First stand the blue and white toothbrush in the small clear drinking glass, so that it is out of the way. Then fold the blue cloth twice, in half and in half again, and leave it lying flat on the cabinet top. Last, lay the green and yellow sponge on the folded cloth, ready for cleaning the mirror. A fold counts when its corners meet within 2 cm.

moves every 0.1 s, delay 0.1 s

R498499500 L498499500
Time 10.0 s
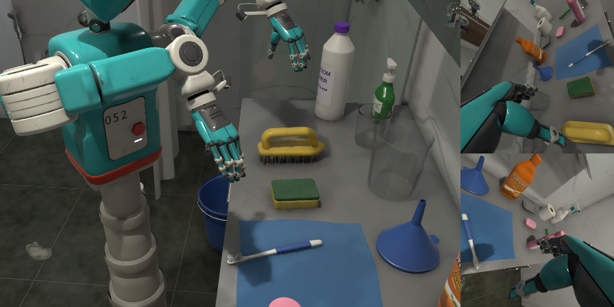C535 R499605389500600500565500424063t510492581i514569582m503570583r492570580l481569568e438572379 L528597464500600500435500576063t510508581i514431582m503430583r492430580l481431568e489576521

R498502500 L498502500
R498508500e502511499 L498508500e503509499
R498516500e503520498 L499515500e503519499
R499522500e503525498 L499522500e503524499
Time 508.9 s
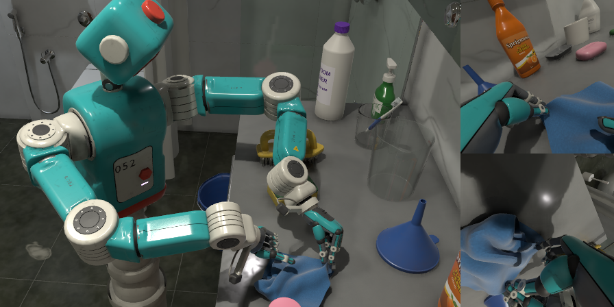C535 R526658389590544491477563574034t510501582i510561582m504529549r493527543l485526539e448631378 L544657387498582443408521533000t510472583i510463584m504470542r493472537l486472534e527616465

L498504501
L497502501
L496500501
Ri503508498 L495499502
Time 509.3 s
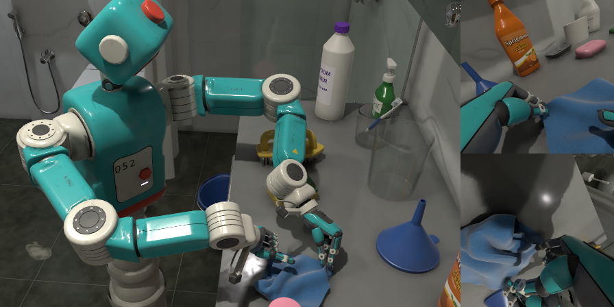C535 R526658389590544491477563574034t510501582i510561584m504529549r493527543l485526539e448631378 L544658387498582443408521533000t510472583i510463584m504470542r493472537l486472534e527618465

L495499502e500495497
L494499502e499496497
L493499502e500499498
L494500502e500501499
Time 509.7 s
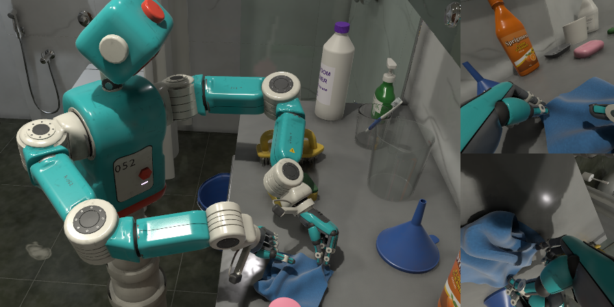C535 R526658389590544491477563574034t510501582i510561583m504529549r493527543l485526539e448631378 L542658388498582443408521533000t510472583i510463584m504470542r493472537l486472534e527616465

L495501502e500501499
L495501502e500501499
L495501502e500501499
L495501502e500501500
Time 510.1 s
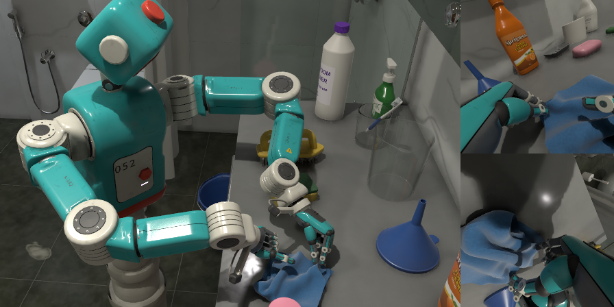C535 R526658389589544491477563574034t510501582i510561583m504529549r493527543l485526539e448631378 L541658389498582443408521533000t510472583i510463584m504470542r493472537l486472534e527617465

L496501502e500501499
Ri502508498 L497500501e500501499
hold
hold
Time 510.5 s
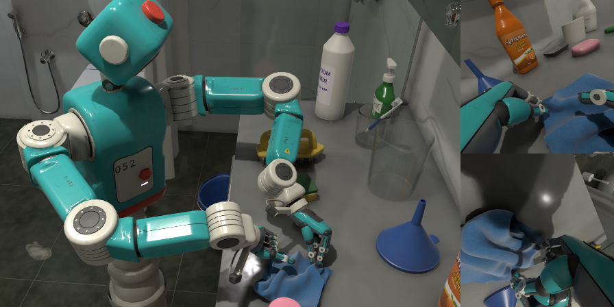C535 R526658389589544491477563574034t510501582i510561583m504529549r493527543l485526539e448631378 L540659389498582443408521533000t510472583i510463584m504470542r493472537l486472534e527617466

hold
L497496500
L497492500
L500491501
L502493501
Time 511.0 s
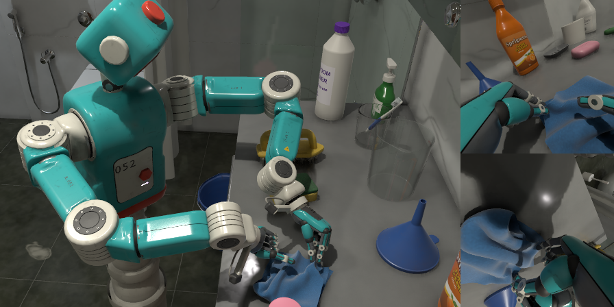C535 R526658389589544491477563574034t510501582i510561582m504529549r493527543l485526539e448631378 L540657389498582443408521533000t510472583i510463584m504470542r493472537l486472534e527616466

L505495500
L506496500
Ri502507499
hold
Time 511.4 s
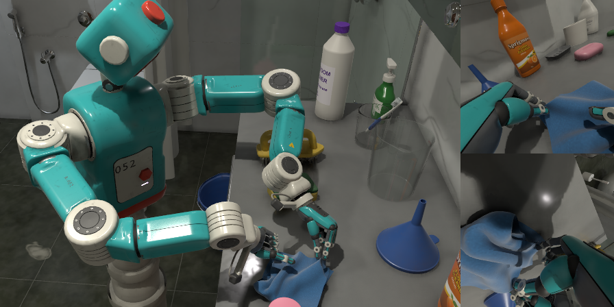C535 R526658389589544491477563574034t510501582i510561582m504529549r493527543l485526539e448631378 L542655389498582443408521533000t510472583i510463584m504470542r493472537l486472534e527615466

hold
L501499499
L503500498
L503500498
L503500498
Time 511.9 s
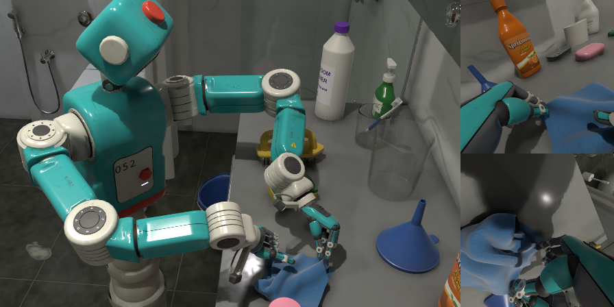C535 R526658389589544491477563574034t510501582i510561582m504529549r493527543l485526539e448631378 L543655388498582443408521533000t510472583i510463584m504470542r493472537l486472534e527616466

L503500498
L503499499
hold
L500499500
